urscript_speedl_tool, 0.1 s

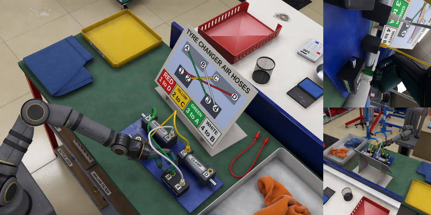R 94 1237 656, 59 47 -66, 79 -18 58, 0, tips 15 31 91, 18 45 92, 5 38 53. Base. Camera 1315, 3 80 61, 100 -4 0

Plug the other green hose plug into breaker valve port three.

speedl(in_tool([0.003, 0.001, 0.002, 0.00, 0.00, 0.00]), a=5)
rq_move(255)
set_thumb([0.000, 0.000, 0.000])
set_index([0.000, 0.000, 0.000])
set_middle([0.000, 0.000, 0.000])
set_base([0.000, 0.000, 0.00])
